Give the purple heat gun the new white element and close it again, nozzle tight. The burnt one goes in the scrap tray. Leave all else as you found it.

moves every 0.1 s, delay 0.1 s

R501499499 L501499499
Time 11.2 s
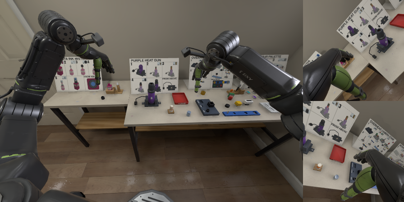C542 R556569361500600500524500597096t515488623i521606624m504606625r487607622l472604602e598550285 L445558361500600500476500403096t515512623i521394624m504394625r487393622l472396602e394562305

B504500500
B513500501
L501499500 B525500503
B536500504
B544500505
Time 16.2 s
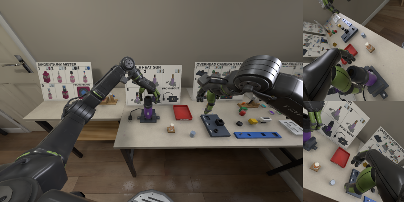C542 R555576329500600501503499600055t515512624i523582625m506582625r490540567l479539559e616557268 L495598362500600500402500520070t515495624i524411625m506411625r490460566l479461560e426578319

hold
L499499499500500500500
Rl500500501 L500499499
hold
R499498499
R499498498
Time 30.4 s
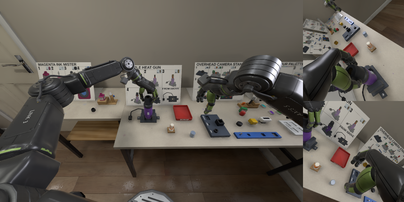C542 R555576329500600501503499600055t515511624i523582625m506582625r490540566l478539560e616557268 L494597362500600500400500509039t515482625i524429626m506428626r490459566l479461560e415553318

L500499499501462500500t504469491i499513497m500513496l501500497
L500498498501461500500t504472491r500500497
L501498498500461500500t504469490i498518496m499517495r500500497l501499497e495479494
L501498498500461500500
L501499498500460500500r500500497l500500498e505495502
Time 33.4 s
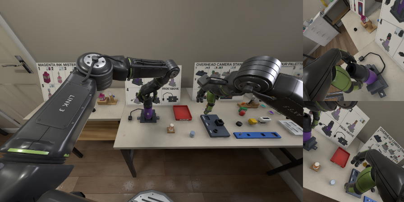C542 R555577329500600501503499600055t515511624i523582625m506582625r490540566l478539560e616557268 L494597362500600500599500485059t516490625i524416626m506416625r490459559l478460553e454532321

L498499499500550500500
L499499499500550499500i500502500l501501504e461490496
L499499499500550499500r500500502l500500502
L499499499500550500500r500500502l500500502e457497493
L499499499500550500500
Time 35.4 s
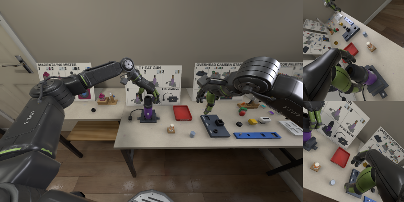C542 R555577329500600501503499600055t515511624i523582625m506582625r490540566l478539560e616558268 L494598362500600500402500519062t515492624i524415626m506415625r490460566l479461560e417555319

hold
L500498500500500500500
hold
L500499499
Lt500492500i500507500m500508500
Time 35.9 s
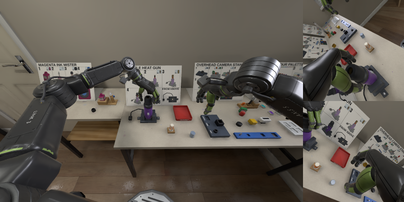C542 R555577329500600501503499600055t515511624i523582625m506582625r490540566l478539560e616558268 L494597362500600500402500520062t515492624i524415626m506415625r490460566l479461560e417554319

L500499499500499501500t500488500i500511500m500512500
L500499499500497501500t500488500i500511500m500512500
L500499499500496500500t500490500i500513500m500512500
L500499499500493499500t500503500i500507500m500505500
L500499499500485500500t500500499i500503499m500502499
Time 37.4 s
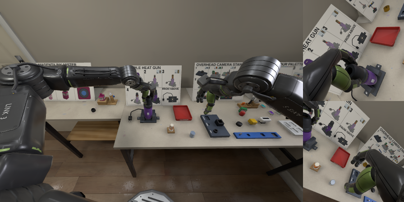C542 R555577329500600501503499600055t515511624i523582625m506582625r490540566l478539560e616558268 L494597363500600500457500410035t514479624i524431626m507428625r490460559l479461554e413537315

L499499498500450501500
L499499498500448501500
L499499498500448501500i498519494r500499499l500499499e548495512
L499499497500448501500
L499498497499448501500
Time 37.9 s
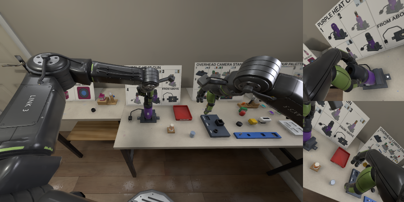C542 R555577329500600501503499600055t515511624i523582625m506582625r490540566l478539560e616557268 L494597363501600501547500412035t515479624i525431626m507428625r490459557l478459552e435534321

L499499497499449501500t502470490r499499499l500499499e547499503
L499499496499449501500e549491498
L500498496500449501500e544498497
L501498496500455500500e534511500
L501499496499465500500e525513500
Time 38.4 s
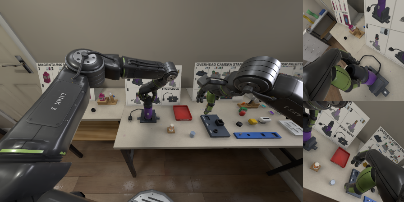C542 R555577329500600501503499600055t515511624i523582625m506582625r490540566l478539560e616557268 L494597363499600501599501487035t515479624i525431626m507428626r490458556l478458551e456534321

L501499496499477500500e517508499
L501499496499490500500e509503499
hold
hold
L501498497499502499500t502476494i497513496m499514495r500499500
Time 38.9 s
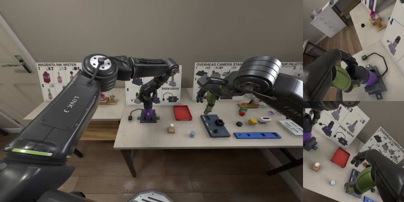C542 R555577329500600501503499600055t515511624i523582625m506582625r490540566l478539560e616557268 L494597363499600501599501515035t515480624i525431625m507429625r490458556l478458551e460535321

L502497497499504499500t500492499i499505499m500505499r500499500
L502497497499505500500t500501500i500499500m500499500r500501500
L502498497499507500500t499503500i500497500m500497500r500501500
L501499497500514500500t499505500i500496500m500495500
L500499498500524500500t499514499i500485499m500486499r500501504l501502502
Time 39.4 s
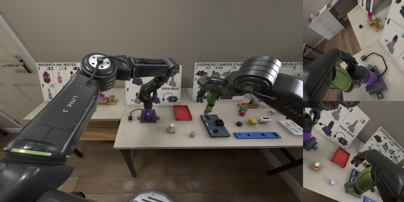C542 R555577329500600501503499600055t515511624i523582625m506582625r490540566l478539560e616557268 L494597363499600500600501506041t515482624i525427626m507425626r490458556l478458551e459534321

L500499499499536500500t500510500i499485499m499488499l500501503
L499500499499545500500t500506500i499490499m499493499r500501507l501502506e472484497
L498499499500549499500t500500501i499499500m499500500l500501503
L498499499500550500500t500499500r500500504l501502503
L499499499500550500500r500500502l501501503e459493494
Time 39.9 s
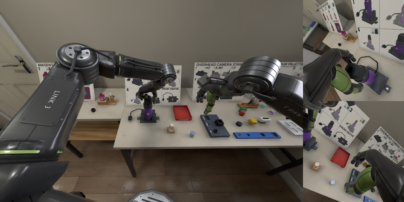C542 R555577329500600501503499600055t515511624i523582625m506582625r490540566l478539560e616558268 L494597363500600500582500443064t515492624i524413625m506414625r490460563l478460556e447528320

L499499499500550500500i500501500r500500502
L499499499499550500500e454502492
L499499499499551499500r500500501
L499499499500550499500e457509489
L499499499500549499500
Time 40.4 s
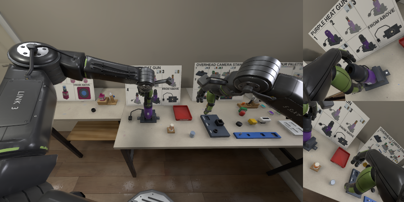C542 R555577329500600501503499600055t515511624i523582625m506582625r490540566l478539560e616558268 L494597363499600500501500400061t515491624i524415625m506415625r490460566l479461559e423528316

L499498499500545499500
L499499500500540499500
L499500501500537500500
L500499501500536500500
L500499500500536499500e496527505
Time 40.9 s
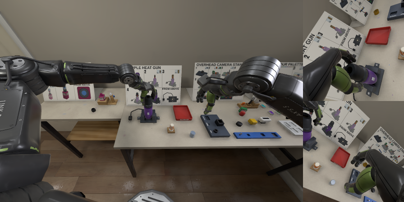C542 R555577329500600501503499600055t515511624i523582625m506582625r490540566l478539560e616557268 L494597362499600500428500431061t515491624i524415625m506415625r490460566l479461559e409535313

L500499499500538500500e503539510
L499500499500542500500e512540513
L499500499499543500500
L500499499500536500500
L501498498501525500500
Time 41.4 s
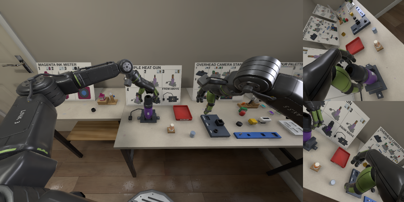C542 R555576329500600501503499600055t515511624i523582625m506582625r490540566l478539560e616557268 L494597363500600500400499497061t515491624i524415625m506415625r490460566l479461559e413551317

L501499498500512500500
L500499499
hold
hold
L500499499501499500500t500490500i500510500m500509500
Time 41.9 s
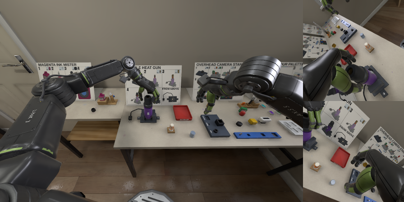C542 R555576329500600501503499600055t515511624i523582625m506582625r490540566l478539560e616557268 L494597362500600500402500520061t515491624i524415625m506415625r490460566l479461559e417553319

L500499499501498500500t500487500i500513500m500512500
L499499499500497500500t500488500i500512500m500512500
L499499499500494500500t500490500i500512500m500512500
L500499499500487500500t500499500i499500500m500500499
L500499499500478500500t502487497i499504498m500504497r500500498l500499499
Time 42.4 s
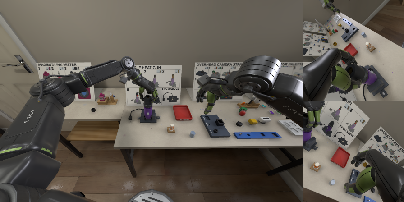C542 R555576329500600501503499600055t515511624i523582625m506582625r490540566l478539560e616557268 L494597362500600500401500512038t514481625i525429626m506428626r490460566l479461559e415552318

L499499500500469500500t504474493i498509497m500509496r500500497l500500497e483487491
L500498499501462500500t504470491i498513497m500513496l501500497
L501498498501460500500t504469490i498517496m499516495r500500497l501500497
L501498498500460499500i498518496r500500497e495479494
L501498499500460499500l500500498
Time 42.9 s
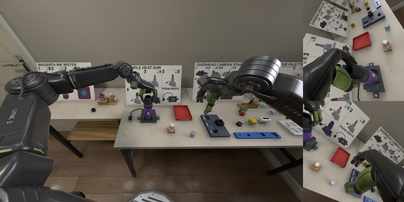C542 R555576329500600501503499600055t515511624i523582625m506582625r490540566l478539560e616557268 L494597363499600500413500451035t515478624i524428625m506428625r490460562l479461556e407544314

L500498499500460500500r500500497l500500498e509477500
L500498499500461500500
L500499499500459500500r500499497l500499498
L500499499500454500500
L500499499500449500500e540487513
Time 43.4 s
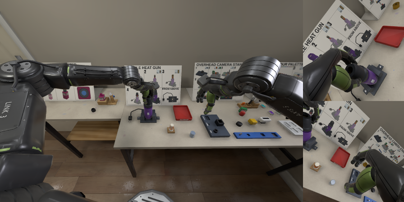C542 R555577329500600501503499600055t515511624i523582625m506582625r490540566l478539560e616557268 L494597363500600500470500405035t515478624i524428625m505428625r490459558l479460553e415535316

L500499499500448501500t503469490r500499498l500499499
L500498499499448501500
L500499498499448501500e549498510
L500499498500448501500r499499499l500499499
L500499498500448501500e547501504
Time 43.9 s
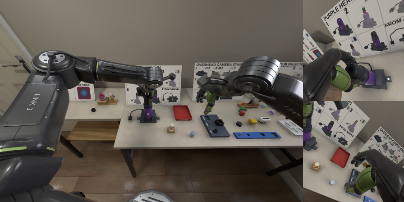C542 R555577329500600501503499600055t515511624i523582625m506582625r490540566l478539560e616558268 L494597363500600501560500420035t514478624i524428625m505428625r490458556l478459551e439533321

L499499498499449500500e548496500
L499499498499449500500e544499498
L500498498500453500500
L500499498500463500500
L499499497500475500500
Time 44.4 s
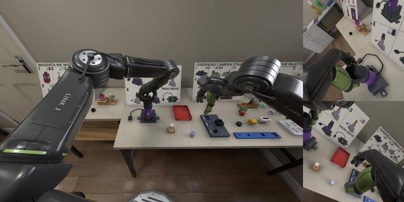C542 R555577329500600501503499600055t515511624i523582625m506582625r490540566l478539560e616557268 L494596363500600500600500499035t515478624i524428625m505428625r489458556l478458551e458535321

L500499497500488500500
L500499498
hold
hold
L500498498500503499500t501481496i498511498m500509498
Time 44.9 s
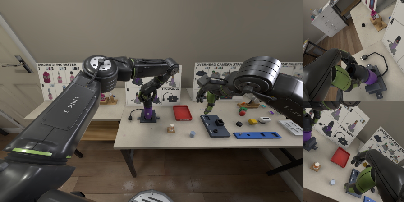C542 R555577329500600501503499600055t515511624i523582625m506582625r490540566l478539560e616557268 L494596363499600500599501515035t515478624i524428625m505428625r489458556l478458551e460536321

L500497498500505499500t500497500i500502500m500502500
L500498498500506500500t500502500i500498500m500498500
L500498498500507500500t499504500i500497500m500496500
L500499499500514500500t499508499i500493499m500492499r500501502l500501501e495492498
L499500499500523500500t499512500i499487499m500487500r501503503
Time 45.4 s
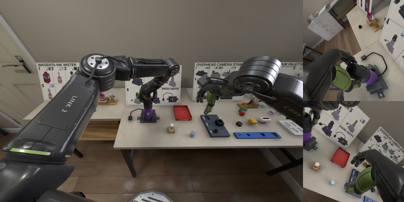C542 R555577329500600501503499600055t515511624i523582625m506582625r490540566l478539560e616557268 L494596362500600500600500506042t516482624i524424626m505425625r489458556l478458551e459535321

L498500499500536500500t500509500i499490499m501492500r500502506l500501504
L498499500500546500500i500496500l501501503
L499499500500550500500t500501500m501500500r500500503l501501506e466485496
L499499499499550500500r500500502
L499499498499550500500r500500502l501501504
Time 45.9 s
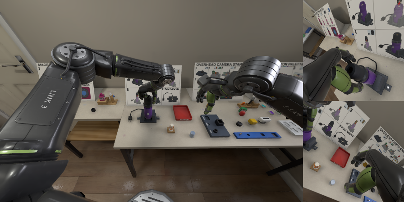C542 R555577329500600501503499600055t515511624i523582625m506582625r490540566l478539560e616557268 L494596363499600500569501428062t515492624i524415625m506415625r490460562l478461557e442527320

L499499499500550499500r500500502l500500502e455497493
L499499499500550499500r500500502
L499499499500550500500r500500502l500500501
L499499499500551500500e457511489
L499499500500549499500
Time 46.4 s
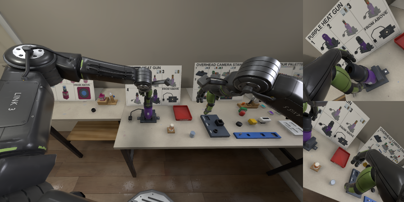C542 R555577329500600501503499600055t515511624i523582625m506582625r490540566l478539560e616558268 L494596362499600500482500402061t515492624i524415625m506415625r490460565l478461560e419529315

L499499500500544499500
L499499500500540499500
L499499500499538500500
L500499501499536500500
L500499500500536499500e497525505
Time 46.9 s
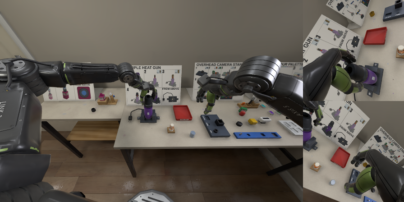C542 R555576329500600501503499600055t515511624i523582625m506582625r490540566l478539560e616557268 L494596363499600500419499441061t515492624i524415625m506415625r490460566l478461560e409537313

L500499499500538499500e502538509
L499499499500543500500e512542513
L499500499500543500500
L500499499500535499500
L501499499500525500500
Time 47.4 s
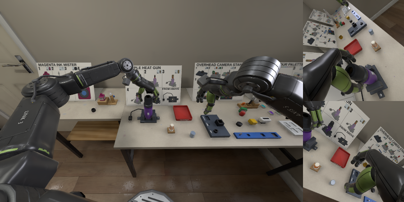C542 R555577329500600501503499600055t515511624i523582625m506582625r490540566l478539560e616558268 L494597362500600500400500504061t515492624i524415625m506415625r490460566l478461560e413552317

L501499499501513500500
hold
hold
hold
hold
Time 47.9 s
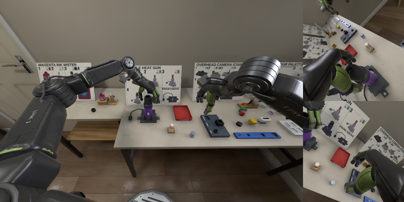C542 R555577329500600501503499600055t515511624i523582625m506582625r490540566l478539560e616558268 L494597363500600500402500520061t515492624i524415625m506415625r490460566l478461560e417554319

L500499499500499501500t500490500i499510500m500509500
L500499499500497501500t500487500i499513500m500512500
L500499499500496500500t500488500i500512500m500512500
L499499499500494500500t500490500i500512500m500512500
L500499499500486500500t500498500i500499500m500499500
L500499499500477500500t501487497i499504499m500504498r500499498l501500498e484492492
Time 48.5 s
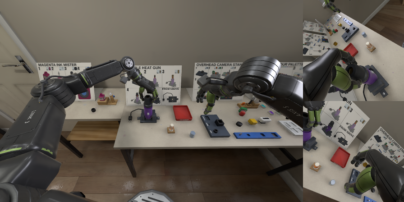C542 R555577329500600501503499600055t515511624i523582625m506582625r490540566l478539560e616558268 L494596363499600500401499512038t514481625i524429626m507428626r490460566l478461560e415553318

L499499499500468500500t503474492i498509497m499509495r500500497e480484489
L500498498500463500500t504470491i498513497m499513495r500500497l501500497
L501498498501460500500t504469490i498516496m499516495r500500497
L501498499501460499500i499518496m500518495r500500497l501500497e495480494
L501498499500461499500r500500497
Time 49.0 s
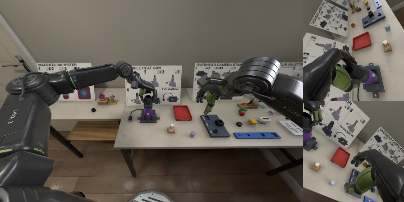C542 R555577329500600501503499600055t515511624i523582625m506582625r490540566l478539560e616558268 L494597363499600500413499450035t515478624i523428625m506427625r490460562l479461556e407544314

L500498499500460500500t504469490r500500497l500500498e509478500
L500499498500459500500i498516496m499517494r500499497l500500498
L500499498500457500500
L500499498500453500500r500499498l500499498e532487511
L501499499500448500500
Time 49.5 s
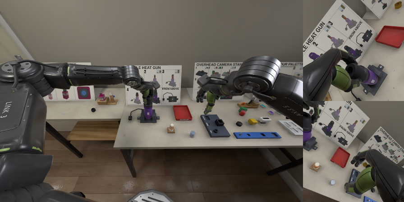C542 R555577329500600501503499600055t515511624i523582625m506582625r490540566l478539560e616557268 L494596363500600500464500407035t514478624i525429625m507428625r490459558l479461553e413536315

L501499499499445501500e549490514
L500499499499444501500t505469490r500499499l500499499
L500499498500444501500
L500499498500445500500e550503507
L500499498499445500500i497516495r499498499l500499499e551496502
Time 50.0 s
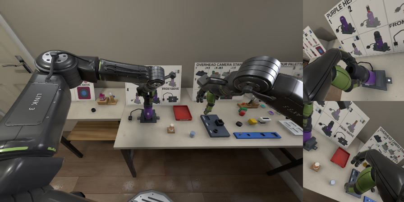C542 R555577329500600501503499600055t515511624i523582625m506582625r490540566l478539560e616558268 L494596363500600501566500425035t516479624i525429625m507428625r490458556l478459551e441533321

L500499498499446501500e550495498
L501499498499452501500
L501499498500460500500
L500497498500471499500e519509500
L500496498499482499500
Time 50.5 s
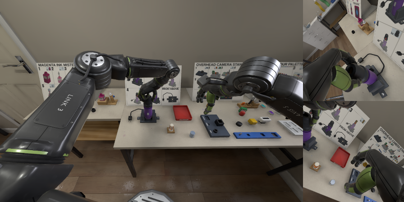C542 R555577329500600501503499600055t515511624i523582625m506582625r490540566l478539560e616558268 L494596363499600501600501502035t517479624i523429625m506428625r490457555l478458551e459535321

L500496498499491500500
L499498498500497500500t501468490
hold
hold
hold
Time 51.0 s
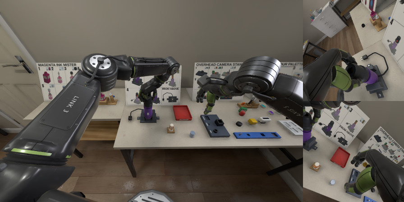C542 R555577329500600501503499600055t515511624i523582625m506582625r490540566l478539560e616557268 L494595362499600500599501514035t516479624i523429625m506429625r490457555l478458551e460535321

hold
hold
L498499499
hold
hold
hold
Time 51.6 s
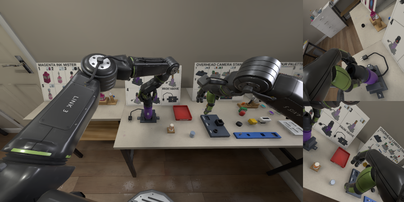C542 R555577329500600501503499600055t515511624i523582625m506582625r490540566l478539560e616558268 L494595362500600500599500514035t516479624i523429625m506428625r490457555l478458551e460535321

L499490499e503493497
L499481499500501500500e505485495
L499474499500505500500e502482494
L499472499500511500500e497482494
L498472500500519500500e491481494
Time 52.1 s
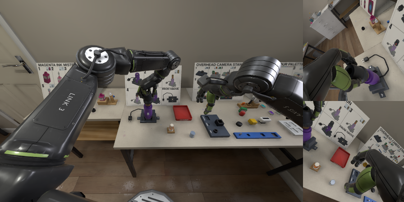C542 R555577329500600501503499600055t515511624i523582625m506582625r490540566l478539560e616558268 L494586363499600500600501506035t516479624i523430625m506428625r490457555l478458551e460528319

L496474500500526500500e484478493
L491479502500532500500
L487486503500535500500
L482492504500536499500
L479497505500537500500t501468490i499514496
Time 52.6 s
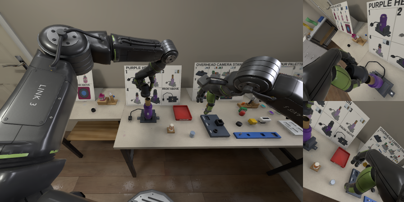C542 R555577329500600501503499600055t515511624i523582625m506582625r490540566l478539560e616558268 L489577364500600500586500449035t516479624i523430625m506428625r490457555l478458551e444518315

L478499505500537500500
L478499505500536500500
L479499505500536500500
R498499500 L479499505500537500500
R492500503 L479499505500537500500
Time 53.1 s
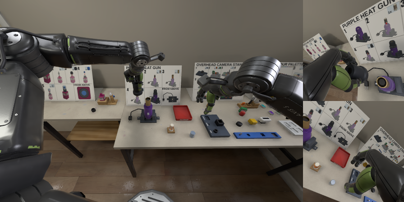C542 R555577329500600501503499600055t515511624i523582625m506582625r490540566l478539560e616558269 L478577368499600500534500406034t515479624i524430625m506428625r490457555l478458551e417521311

R483501508 L479499505500537500500e456517484
R471502515 L478500505500537500500e460518483
R462503520500499500500 L478499505500537499500e465520484
R453503524 L478499505500537499500e471521486
R448505526500499500500 L479499505500537500500
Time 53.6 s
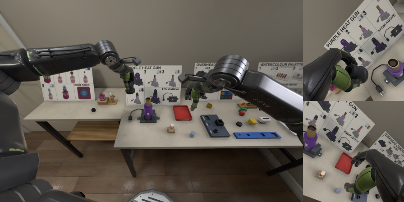C542 R541578337500600500502500600056t515511624i523582625m506582625r490540566l478539560e607557278 L468577371500600500472500404034t515479624i524430625m506428625r490457555l478458551e399529304

R447505527501498500500 L480499505500537500500
R447504528501498500500e450500528 L480499505500536500500
R447503528 L483499504500533500500
R448503527501499500500 L486499504501529500500
R452503525501499500500 L490499502501522500500
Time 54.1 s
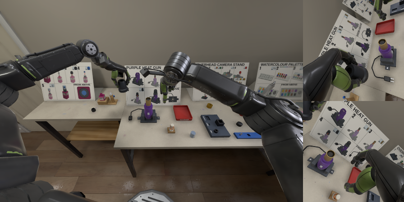C542 R509581354501600500499500600056t515511624i523582625m506582625r490540566l478539560e576554296 L457577374500600500417500444034t515479624i524430625m506428625r490457555l478458551e393539301

R458505521501499501500 L493499500500514501500
R470510515501499501500e468494505 L498498499500507501500
R482516510e482493502 L501498499e502498501
R492522504e495494500
R498525500e500495500
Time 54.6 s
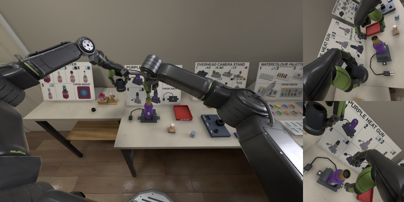C542 R495589362501600500498500600056t515511624i523582625m506582625r490540566l478539560e562551298 L455577375500600500410500456034t515479624i524430625m506428625r490457555l478458551e395540303

R502524499
R502518499
R501509499
hold
hold
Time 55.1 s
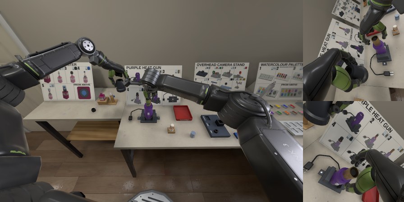C542 R495597362500600500498500600056t515511624i523582625m506582625r490540566l478539560e563553298 L455577375500600500410500455034t515479624i524430625m506428625r490457555l478458551e395540303

hold
hold
hold
R501498498 L502498498
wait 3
R502499499t500506500i500494500m500494500
R503499500t500512500i500488500m500488500
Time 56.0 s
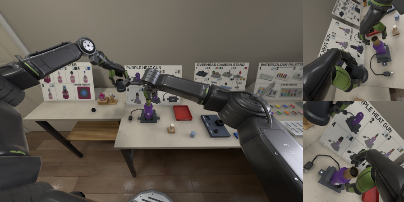C542 R495597362500600500498500600054t515512624i523581625m506581625r490540566l478539560e563553298 L455577374500600500410500455034t515479624i524430625m506428625r490457555l478458551e395540303

R502499500t500512500i500488500m500488500
Rt500511500i500488500m500488500
Rt500510500i500495500m500495500
Rt500503500i500495500m500494500
Rt500501499i500498499m500498499
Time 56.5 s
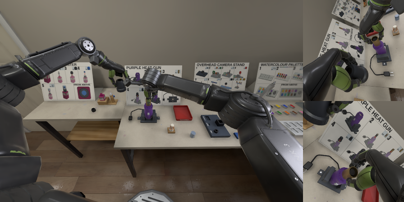C542 R495597362500600500498500600027t515526625i524568626m506567626r490540566l478539560e563553298 L455577374500600500410500455034t515479624i524430625m506428625r490457555l478458551e395540303

Rt501507498i500495499m500495498r500500498l501501498
Rt501514496i499494498m500495497r500500497 Lt503468490i497514497
R501497498m500495498r500500497l501500497
R501489498t501515496i499492498m500493498r500500497l501500497
R501478499r500500497
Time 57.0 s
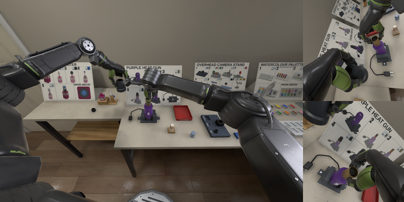C542 R495596362500600500498500600025t515526624i524567625m506566625r490540563l479539557e563552298 L455577374500600500410500455035t515479624i523430625m506428625r490457555l478458551e395540303

R501470499r500500497l500500498
R501466498r500500497l500500498e497474497
R502465496e498471496
R504468492r500501497l500501498
R509481481
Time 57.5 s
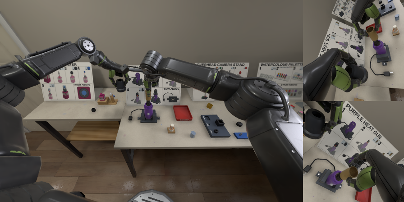C542 R496579361500600500498500600024t515526624i524566625m507565625r490540559l479540554e563540297 L455577374500600500410500455035t515479624i523430625m506428625r490457555l478458551e395540303

R514495469
R518505460t502514497r500501499l500501498
R520512456
R517525462
R512538471r499501499
